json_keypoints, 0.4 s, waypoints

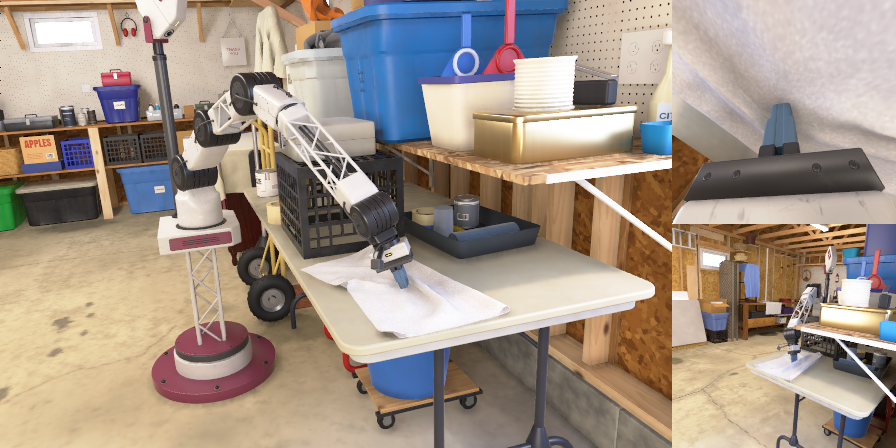R 483 -1108 758, 32 -17 -93, -82 44 -36, 0. Camera -3 -2274 1270, 25 93 -27, 96 -28 -6
{"arm": {"points": [445.2, -1088.1, 869.9, 491.7, -1112.7, 761.5, 475.3, -1103.9, 754.3]}}

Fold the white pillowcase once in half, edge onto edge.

{"arm": {"points": [459.0, -1086.7, 884.2, 505.5, -1111.4, 776.0, 489.1, -1102.5, 768.7]}}
